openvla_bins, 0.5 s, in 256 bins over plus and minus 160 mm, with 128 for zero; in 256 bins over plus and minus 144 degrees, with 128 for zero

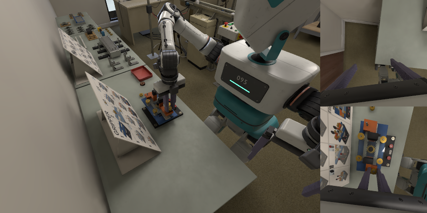R 46 6 735, 5 68 73, 87 -39 31, 23. L 324 180 418, 5 68 73, -70 -50 51, 128. Base. Camera 651, -5 -68 -73

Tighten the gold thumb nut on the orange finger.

128 128 128 128 124 124 75 128 128 128 128 128 128 255 128 128 128
